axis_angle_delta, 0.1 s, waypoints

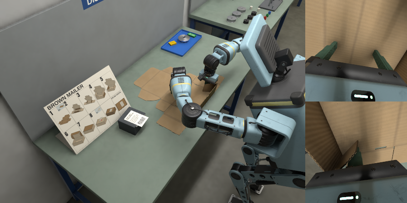R 505 -59 26, 0 0 -100, 100 2 0, 0. L 611 88 16, 0 -17 -99, -100 -1 0, 109. Base. Camera 82 1071 1102, 42 -55 -72, -81 -59 -2

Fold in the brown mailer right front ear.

right position: -2.0 2.9 -0.1; rotation: 0.00 -0.07 -1.00 1.1; gripper: 0.0
left position: -0.1 0.0 -1.4; rotation: 0.19 0.11 -0.98 1.1; gripper: 11.0
base: 0.1 0.0 0.0
